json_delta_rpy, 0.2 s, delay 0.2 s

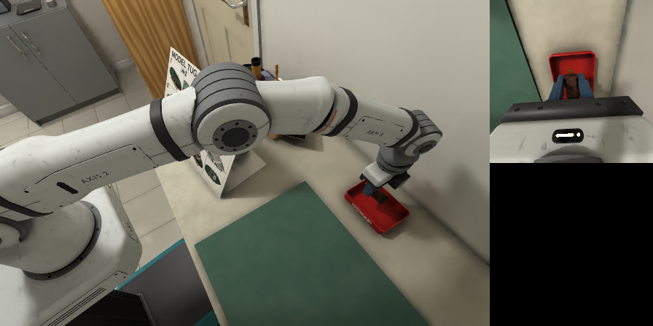R 721 -309 70, 0 1 -100, 99 -13 -1, 26. Base. Camera 307 -386 675, 28 50 -82, 79 -60 -10

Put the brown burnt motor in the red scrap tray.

{"arm": {"position": {"x": 0.2, "y": 0.7, "z": -21.1}, "grip": 0.15}}
